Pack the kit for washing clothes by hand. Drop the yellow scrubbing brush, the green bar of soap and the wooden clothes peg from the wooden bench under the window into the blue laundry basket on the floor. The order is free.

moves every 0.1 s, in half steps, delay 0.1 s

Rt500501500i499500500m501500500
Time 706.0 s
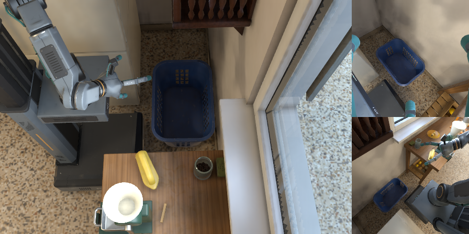C566 R456770410555559559548536420142t500418647i571541647m429541647e391688430

R500506490496500497500t500512500i490494500m510494500
R501516474491500494500
R500532451482498490500t500511499i491495499m509495499
R499546428472498486500t500507499i491495499m509495499
R498558412465496482500t500506500i490495500m510495500
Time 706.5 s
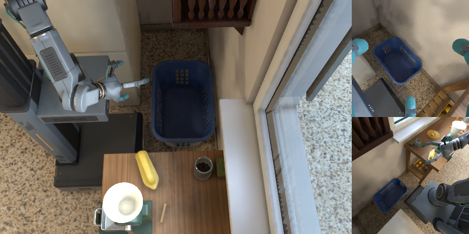C566 R456772407556560557549531419124t500430647i561535647m439535647e392688427

R497564399459496479500t500505500i490494500m510494500
R495568395457496479500t500506500i489494500m511494500
R494570391457496481500t500507500i490494500m510494500
R494572391455496482500t500508500i490494500m510494500
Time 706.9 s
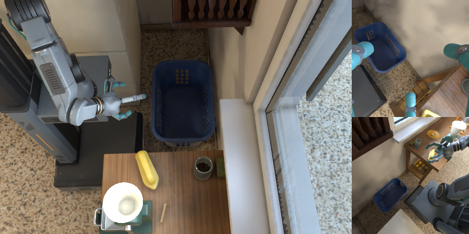C566 R456781392562564546553510416102t500437647i549529647m451529647e396689417

R495572389455496482500t500508500i490494500m510494500
R495574387454496484500t500508500i491495500m509495500
R493576386454496484500t500509500i496497500m504497500
R494576391456496487500t500509500i497498500m503498500
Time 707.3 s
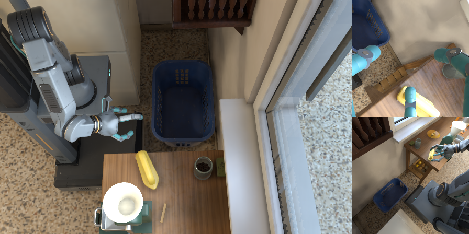C566 R456793374567566533555484418078t500447646i538522647m462522647e399692403

R495572395457496489500t500501500
R496562409463496492500t500509499i485492497m515492497
R498550430471498494500t500505500i499500500m501500500
R499534455480498498500i501501500
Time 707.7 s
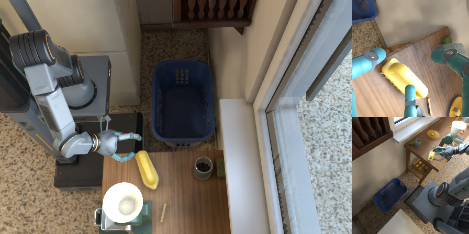C566 R455804357571567520556463426066t500454646i533519646m467519646e400697388

R499520475488500500500t500502500
Rt500501500
hold
hold
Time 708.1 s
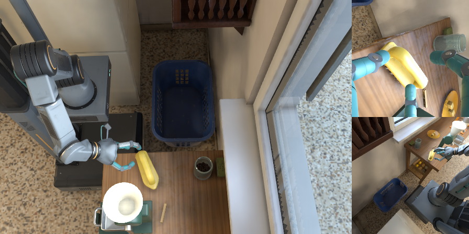C566 R455808351572568515556456430063t500460646i534520646m466520647e401700383

hold
R502498500
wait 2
R504496501
hold
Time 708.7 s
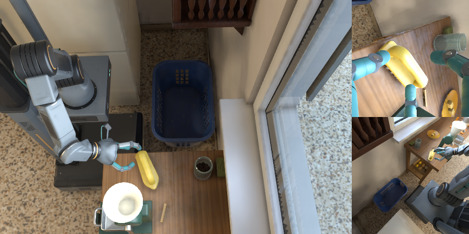C566 R455809351572568515556456430064t500460646i534520646m466520647e401700383

hold
hold
R500502498
R504512480
R511526459
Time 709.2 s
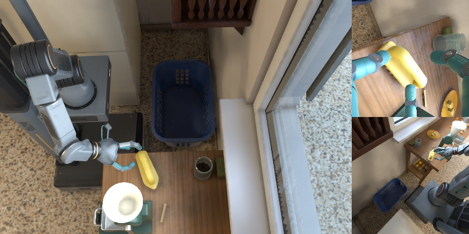C566 R455808351572568515556456430064t500460646i534520646m466520647e401700383

R525544438500498500500
R537556430
R547554451
R550544478
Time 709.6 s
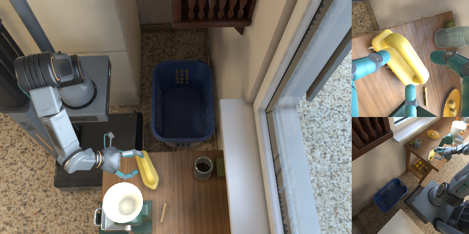C566 R458814343572568516557456430064t500460646i534520646m466520647e404705375

R545530501
R539520510
R527512510
hold
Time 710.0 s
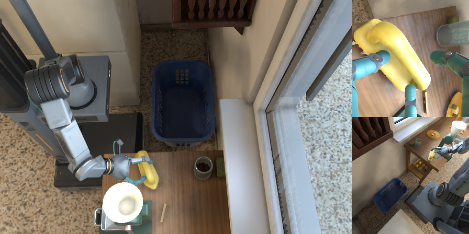C566 R465820341572568516557456430064t500460646i534520646m466520647e409710370

hold
hold
hold
Rt500511500i490494500m510494500
hold
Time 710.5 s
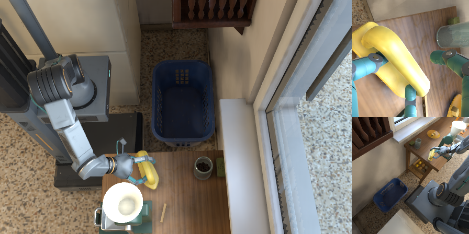C566 R467821342572568515557456430064t500460646i534520646m466520647e410710369

Rt500512500i490494500m510494500
Rt500512500i490494500m511494500
Rt500511500i491494500m510494500
Rt500504499i494496498m507496498
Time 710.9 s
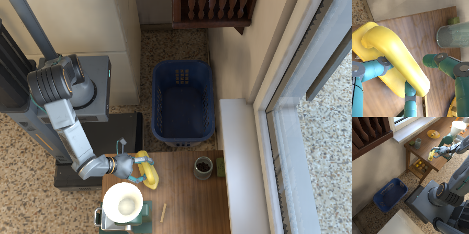C566 R467821342572568515557456430038t500473646i523514646m476514647e410710369

Rt500505496i490494494m510494494
Rt500507495i487493492m512494492
R498494500i489494494m510496494
R494488499t500508498i487493495m510498497
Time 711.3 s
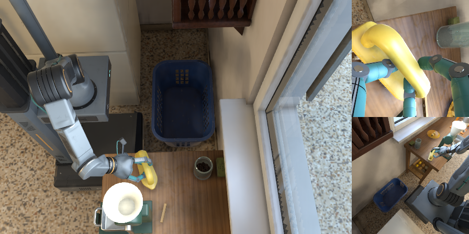C566 R467821342572568515557456430022t500480644i518510644m484507644e410710369

R488478498m510497497
R482468498
R478460497t500505499i487492494m510498497
R476452497t500506498i488492494m509498496
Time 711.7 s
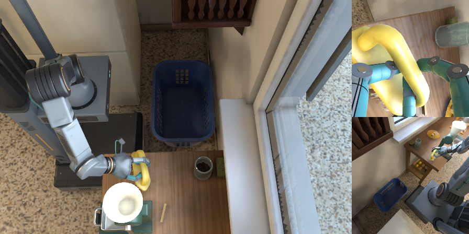C566 R466818341572568515556456430013t500485643i515509644m488503642e409709371

R477456495t500507497i486492492m511498495
R480464496t500508496i484491491m513497493
R486476497t500508496i483490490m513497493
Rt500509496i482489490m514497493
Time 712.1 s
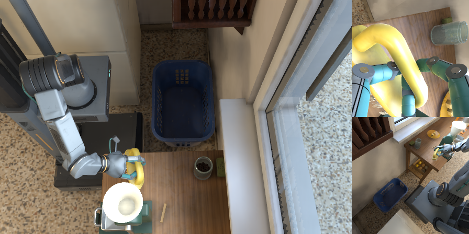C566 R462812340572568515556456430010t500488643i514508644m490501642e405706375

hold
Rt500504499i493496497m507498498
Rt500501501i497498500m504500500
Rt500499502i500500501m501502502
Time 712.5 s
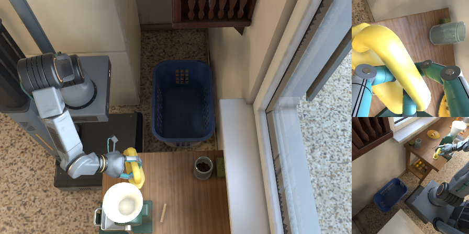C566 R461810340572568515557456430000t500491642i505503641m494501640e405705376

Rt500499502i501500502m500503502
Rt500499501i502501501m499503502
Rt500499501i502501502m499503502
R500498502t500495501i505503502m495504502
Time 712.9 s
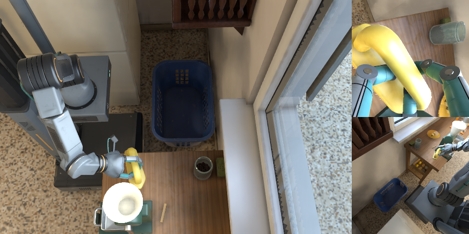C566 R461810340572568515557456430002t500489644i507504644m492503643e405705376

hold
Rt500496501i505503501m495503501
Rt500498501
Rm498502501
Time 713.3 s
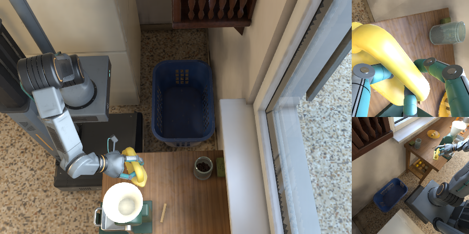C566 R461810340572568515557456430013t500484646i512507645m488506645e404705376

Rt500503500i498499500m502500500
Rt500503500m502499501
R501498504t500504499i496498499m504498499
R509496524500494500500t500506498i492495497m509496497
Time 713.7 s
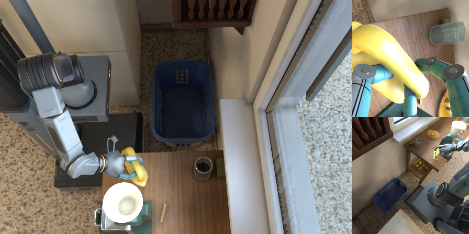C566 R461810340572568515557456430014t500485646i513507646m487507646e404705376

R518494549500488498500t500510495i487492493m514493493
R531492584500480498500t500512494i484490490m515493491
R542490611500474498500i488493493m510495494
R548492631501470496500m510495494
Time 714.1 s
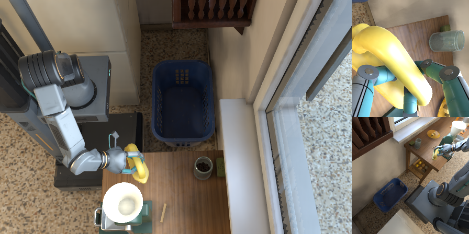C566 R463810346571567519560456433000t500491644i507504643m494502643e406704378

R550496641503468496500
R550506643505466497500
R550516643506466499500i489495494
R551532639508464502500
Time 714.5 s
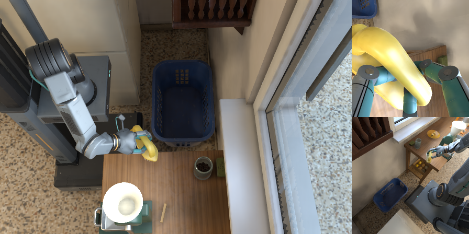C566 R471809367568566531569455443000t500492643i506503643m495502643e411701385

R550548635509466504500
R547566628511466506500t500507497
R546578624512468509500
R545586620512468511500i489494493
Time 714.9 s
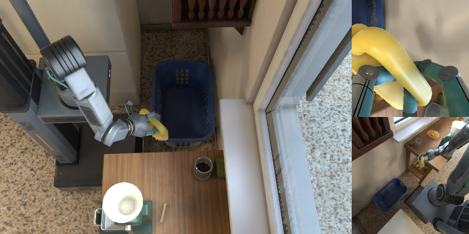C566 R478816389560566546579459455000t500492644i506503644m494502643e422703386

R543592617512470511500t500508496m511495494
R540596613510472510500
R538600612510474510500
R536602610508474512500m511495493
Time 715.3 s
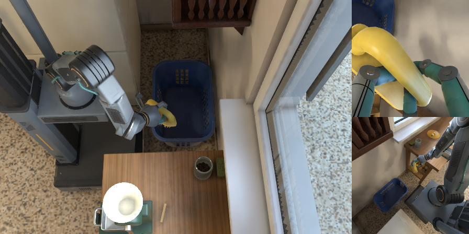C566 R485830408548565559588466467000t500492644i506503644m494502643e440713384

R534602609508476512500
R534602609506476509500
R532604609504478509500
R532604609505480507500
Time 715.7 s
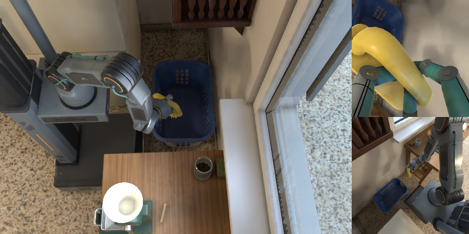C566 R490846425535565568594473478000t500492644i506503644m495502643e459728388

R531604609503480507500
R529604608503482505500
R528604610501482504500
R526606610502484502500
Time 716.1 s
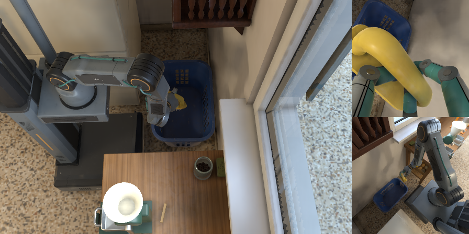C566 R495863443524564572597477488000t500492644i506503644m495502643e475744399

R526606610500484502500
R524606609500484500500
R524604609500486500500
R522604611498488498500
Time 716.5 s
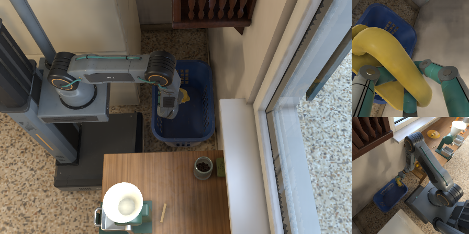C566 R500880460516564575598478497000t500492644i506503644m495502643e485761413

R520604610498488498500
R520604610499488496500
R520604610499490494500
R518602610500490492500
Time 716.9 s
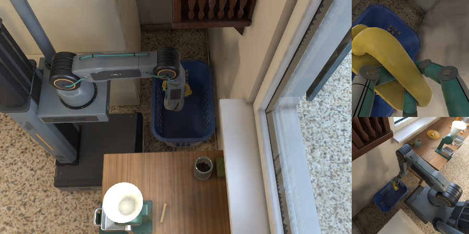C566 R503897477511565575597478505000t500492644i506503644m495502643e489778430

R518602610498490491500
R516602610498492491500
R516602612498492489500
R514602611499494487500
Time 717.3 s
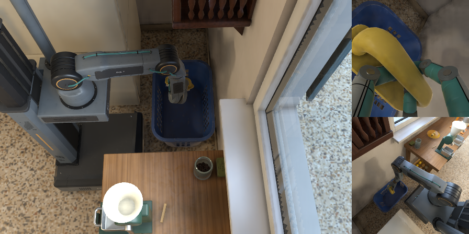C566 R506913495509565576596474511000t500492644i506503644m495502643e488795445

R511602613499494485500
R510600608499496485500
R507594604499496485500
R504576587499498485500
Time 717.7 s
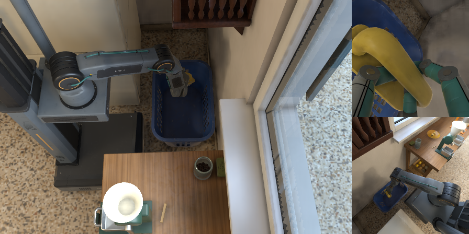C566 R508930513510565576594468515000t500492644i506503644m495502643e481814458

R503556566499500487500
R502532541
hold
hold
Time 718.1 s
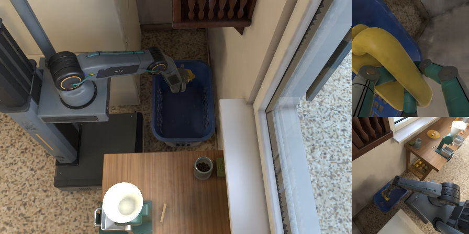C566 R508941525513564575591463516000t500492644i506503644m495502643e473827465

R502500500
hold
hold
hold
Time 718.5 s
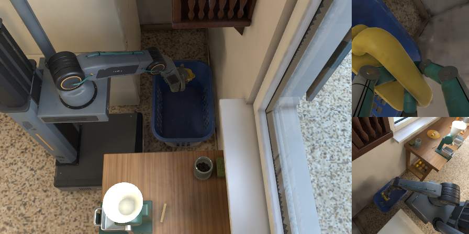C566 R508942526514564575591462516000t500492644i506503644m495502643e472829466

R500500498
R500506500e500510500
R500516500e502520500
R498528500e502530500
R498538498e502540500
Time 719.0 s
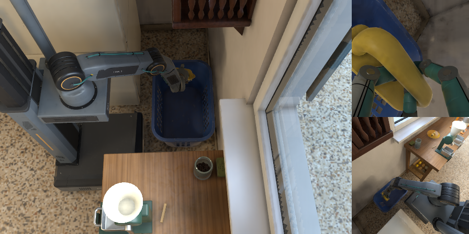C566 R508943526514564575591462516000t500492644i506503644m495502643e472830466

R500548498e500550500
R500556498e498560498
R500562500e495568497
R500560500e496564497
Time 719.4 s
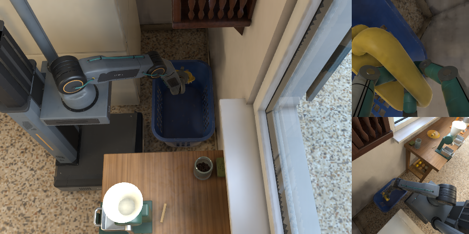C566 R508950526514564575591462516000t500492644i506503644m495502643e472837466

R498560500e498562500
R498560498e500562500
R498558498e500560500
R500556498e500560500
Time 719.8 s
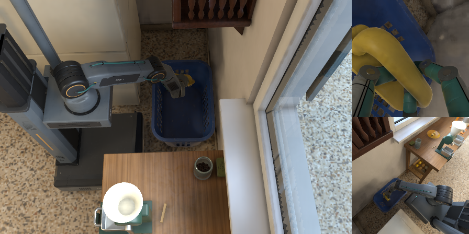C566 R508960526514564575591462516000t500492644i506503644m495502643e472848465

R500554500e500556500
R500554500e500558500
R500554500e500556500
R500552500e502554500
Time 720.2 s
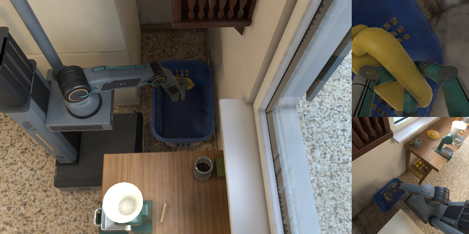C566 R508969526514564575591462516000t500492644i506503644m495502643e471857465

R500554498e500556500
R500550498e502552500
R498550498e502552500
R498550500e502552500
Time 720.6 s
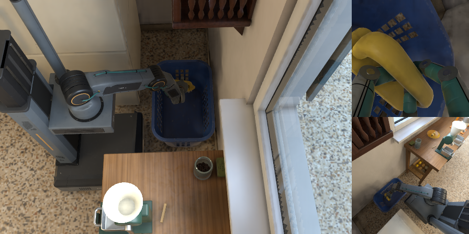C566 R508978526514564575591462516000t500492644i506503644m495502643e471866465

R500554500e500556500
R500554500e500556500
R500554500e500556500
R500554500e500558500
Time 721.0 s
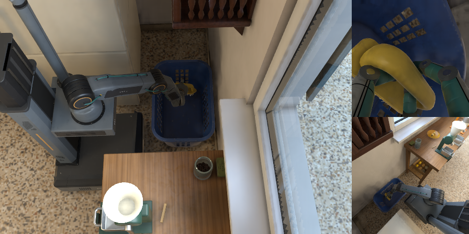C566 R508987526514564575591462516000t500492644i506503644m495502643e472874465

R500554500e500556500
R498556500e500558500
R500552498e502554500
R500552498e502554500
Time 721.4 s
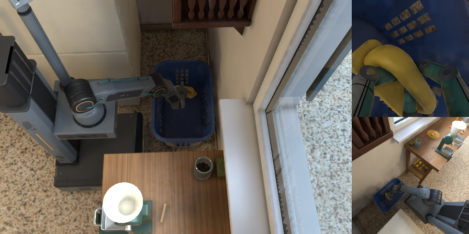C566 R508996526514564575591462516000t500492644i506503644m495502643e471883465

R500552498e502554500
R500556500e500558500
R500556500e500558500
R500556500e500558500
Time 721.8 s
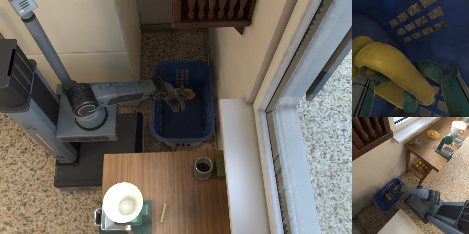C566 R508999526514564575591462516000t500492644i506503644m495502643e472892465

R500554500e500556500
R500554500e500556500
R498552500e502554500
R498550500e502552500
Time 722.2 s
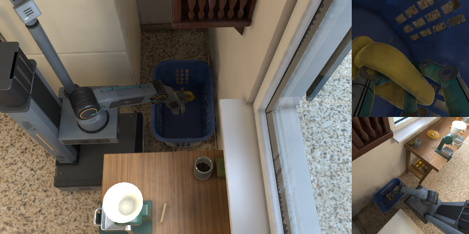C566 R508999526514564575591462516000t500492644i506503644m495502643e471901465

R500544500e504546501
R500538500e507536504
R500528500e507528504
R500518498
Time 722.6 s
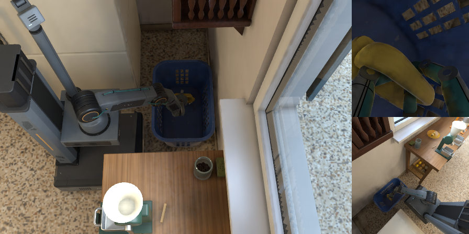C566 R508999526514564575591462516000t500492644i506503644m495502643e472908466

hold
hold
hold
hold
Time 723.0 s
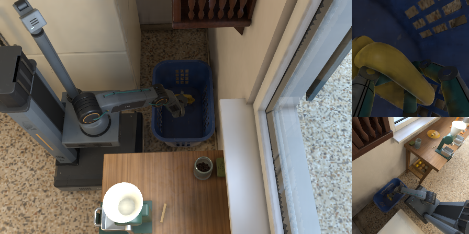C566 R508999526514564575591462516000t500492644i506503644m495502643e473911466

hold
Rt500505498i494497497m506497497
Rt500501500i499500500m501500500
R498496498t500498500i502501500m498501500
R499492496t500496500i503502500m497502500
R498488491t500490500i509505500m491506500
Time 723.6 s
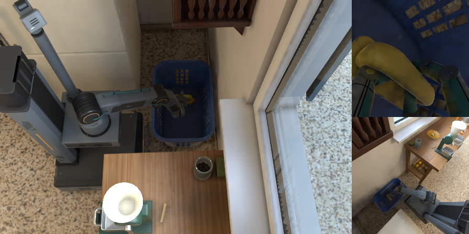C566 R508999525514564575591462516001t500490645i508504644m493503644e472911466

R497480485t500474501i520512502m477515502
R492466468t500463500i529517502m462523500
R491448453t500457498i526516502m460525498
R490434441t500477499m468521495
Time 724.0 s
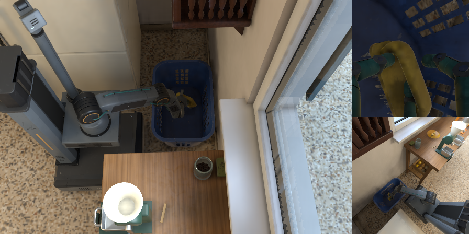C566 R508999522514564575591462516058t500460646i529516646m466518646e474907465

R489428436t500496501i509505500m480514495
R488436442t500508502i504502500m501500501
R489448453m512493504
R492468470500498500500m515490505
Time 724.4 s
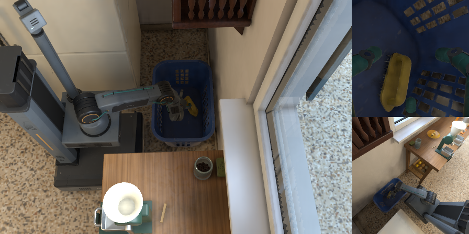C566 R506999513514564575591462515092t500449646i541524647m445533643e481895461

R497482485
Rm505496501
hold
hold
